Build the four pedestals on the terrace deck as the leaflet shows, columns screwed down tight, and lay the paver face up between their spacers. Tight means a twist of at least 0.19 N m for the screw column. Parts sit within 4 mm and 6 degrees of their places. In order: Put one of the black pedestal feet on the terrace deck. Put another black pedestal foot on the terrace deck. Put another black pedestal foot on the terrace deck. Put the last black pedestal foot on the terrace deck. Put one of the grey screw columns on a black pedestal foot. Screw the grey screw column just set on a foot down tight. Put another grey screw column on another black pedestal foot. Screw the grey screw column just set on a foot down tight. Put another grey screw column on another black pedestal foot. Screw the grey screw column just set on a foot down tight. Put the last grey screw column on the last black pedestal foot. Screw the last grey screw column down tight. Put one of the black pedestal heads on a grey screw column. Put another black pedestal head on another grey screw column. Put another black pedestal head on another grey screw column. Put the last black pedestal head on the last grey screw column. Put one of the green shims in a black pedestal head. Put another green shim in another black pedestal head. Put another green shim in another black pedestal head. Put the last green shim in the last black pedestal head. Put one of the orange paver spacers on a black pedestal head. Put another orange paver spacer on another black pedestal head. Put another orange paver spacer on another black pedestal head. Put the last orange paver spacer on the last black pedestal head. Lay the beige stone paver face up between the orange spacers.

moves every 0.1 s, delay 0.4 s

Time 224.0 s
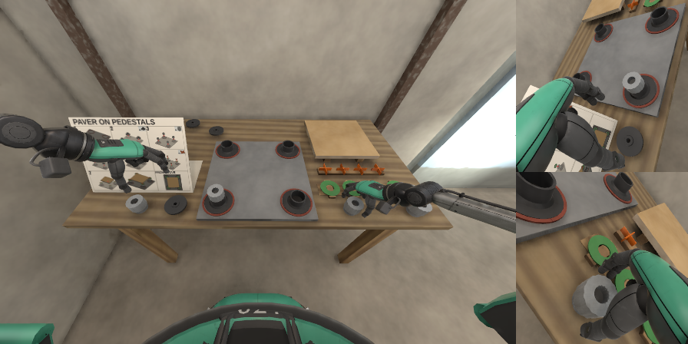C548 R589636337500600500459500591076t515501625i524593626m506592625r490540566l479540559e624545247 L424585329500600500429500429083t515502624i523404626m506404625r490460566l479461559e369531238 E500545

Rt500504500i500496500m500495500
Rt500504500i500496500m500495500
Rt500504500i500496500m500495500
Rt500504500i500496500m500495500
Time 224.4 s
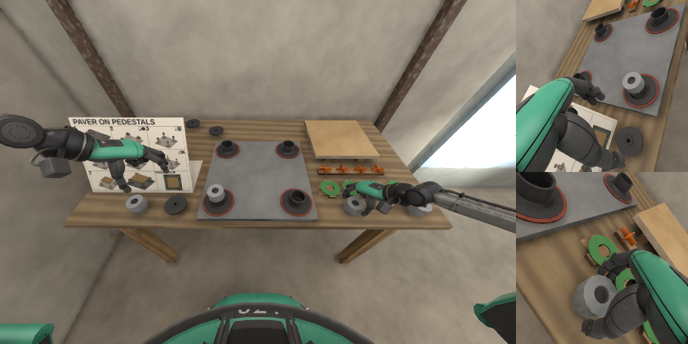C548 R589636337500600500459500591066t515506625i524588626m506586625r490540566l479540559e624545247 L424585329500600500429500429083t515502624i523404626m506404625r490460566l479461559e369531238 E500545

Rt500504500i500495500m500499500
Rt500499500i500495500
Ri500495500
Rt500507500i499497500m500495499
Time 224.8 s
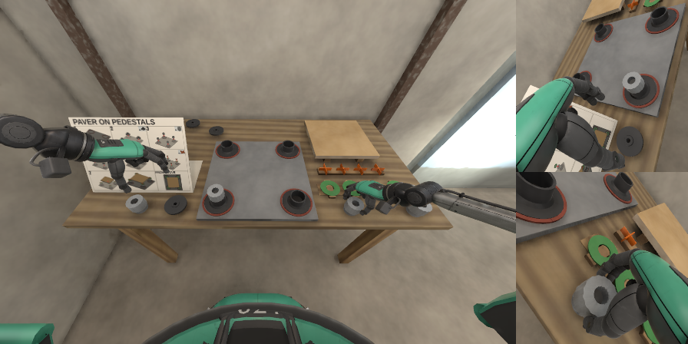C548 R589636337500600500459500591056t515510625i524583626m506580626r490540566l479540559e624545247 L424585329500600500429500429083t515502624i523404626m506404625r490460566l479461559e369531238 E500545

Rt501522497i499492498m500490497r500500497l500500498
Rt502534493i498487497m499485496
Rt503535492i499485497m499484495r500500497l501500497
R500499501t502535491i498483497m500482495r500500497
